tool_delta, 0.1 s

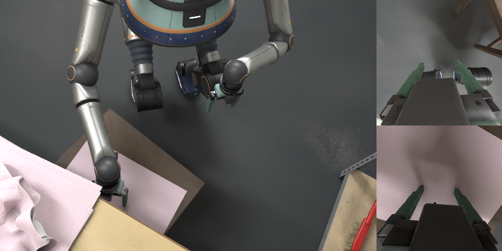R -118 1175 239, -3 98 -17, -98 0 18, 80. L 239 1094 560, 0 100 0, -96 0 -28, 80. Camera 1629, 10 91 40, 99 -11 0

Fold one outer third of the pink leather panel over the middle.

R494500505500500498501 L500500500500500500500
